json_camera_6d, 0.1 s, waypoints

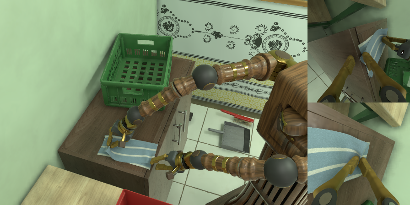R -182 177 1251, -54 61 58, -80 -58 -14, 2. L 12 254 1202, -76 20 62, -55 -71 -44, 22. Camera 1048, -1 -69 -72
{"right": {"position": [-0.182, 0.177, 1.251], "rotation": [-0.253, 0.542, -0.802, -0.802, -0.580, -0.139], "gripper": 0.002}, "left": {"position": [0.012, 0.254, 1.202], "rotation": [-0.349, 0.678, -0.647, -0.550, -0.707, -0.444], "gripper": 0.022}}

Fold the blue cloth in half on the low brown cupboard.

{"right": {"position": [-0.177, 0.177, 1.250], "rotation": [-0.249, 0.535, -0.807, -0.800, -0.584, -0.140], "gripper": 0.000}, "left": {"position": [0.015, 0.261, 1.208], "rotation": [-0.349, 0.678, -0.647, -0.552, -0.707, -0.443], "gripper": 0.022}}
